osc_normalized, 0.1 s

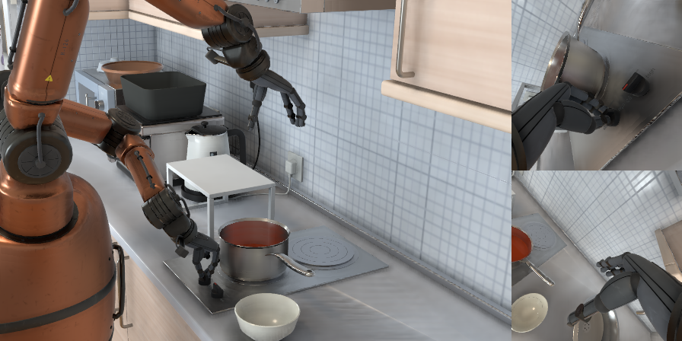R 467 -227 450, 0 0 -100, 100 0 0, 81, tips 13 -10 103, 18 89 104, 3 90 105, -11 90 102. L 426 1 36, 0 14 -99, -100 -1 -1, 3, tips 13 -31 104, 20 -46 106, 5 -47 105, -8 -36 47. Camera -174 -1294 776, 47 82 -32, 87 -49 1

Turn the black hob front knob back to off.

[0.000, 0.000, 0.000, 0.000, 0.000, 0.000, -1.00, 0.000, 0.000, 0.000, 0.000, 0.000, 0.000, 0.000, 0.000, 0.000, 0.000, 0.000, 0.000, 0.000, 0.000, 0.000, 0.000, 0.000, 0.000, 1.00, -0.006, 0.053, 0.019, 0.006, -0.032, 0.013, 0.001, -0.028, 0.012, 0.000, 0.000, 0.000]
